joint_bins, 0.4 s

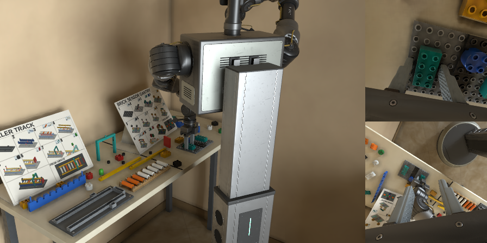R joints 137 33 -105 134 -70 36 115, 371 -201 511, 0 0 -100, -98 22 0, 41. L joints 66 -14 -117 48 -60 -4 9, 490 -37 25, 0 0 -100, 54 -84 0, 43. Torso joints 903. Base. Camera -1147 714 855, 86 -37 -36, -39 -92 2

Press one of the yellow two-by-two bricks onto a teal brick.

128 128 128 128 128 128 128 96 134 135 133 145 123 123 135 108 128 128 128 128
